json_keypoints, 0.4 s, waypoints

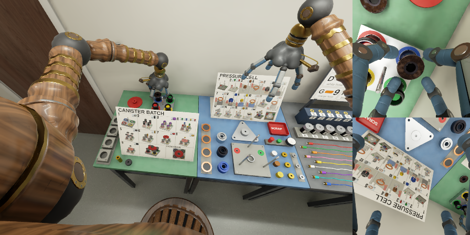R 751 -214 1237, 0 0 -100, 0 100 0, 195, tips 0 -110 179, 109 0 179, 0 109 179, -109 0 179. L 776 376 942, 3 19 -98, 16 97 19, 65, tips 0 42 179, 45 1 179, 0 -42 179, -42 0 179. Base. Camera 108 24 1721, 54 18 -82, 31 -95 0
{"right": {"points": [750.7, -213.7, 1356.7, 750.5, -321.6, 1236.9, 750.5, -106.2, 1236.6], "thumb": [0.0, -109.6, 178.9], "index": [109.4, -0.1, 179.0], "middle": [0.0, 109.4, 179.0], "ring": [-109.4, 0.0, 179.0]}, "left": {"points": [772.2, 354.1, 1059.4, 783.0, 417.4, 949.6, 769.3, 335.5, 933.5], "thumb": [0.0, 41.9, 179.0], "index": [44.8, 1.3, 179.4], "middle": [0.5, -42.2, 178.6], "ring": [-42.5, 0.0, 178.7]}, "base": [0.0, 0.0, 0.000]}

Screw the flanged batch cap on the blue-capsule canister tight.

{"right": {"points": [750.7, -214.6, 1355.7, 750.6, -322.3, 1235.7, 750.5, -106.9, 1235.7], "index": [109.3, -0.1, 179.0], "middle": [0.0, 109.3, 179.0], "ring": [-109.3, -0.1, 179.0]}, "left": {"points": [786.6, 355.5, 1063.4, 757.8, 412.5, 953.5, 795.4, 338.9, 937.6], "thumb": [0.0, 41.5, 179.0], "index": [42.6, 0.6, 178.9], "middle": [0.6, -41.9, 178.5], "ring": [-41.9, 0.1, 178.5]}, "base": [0.1, 0.1, 0.000]}
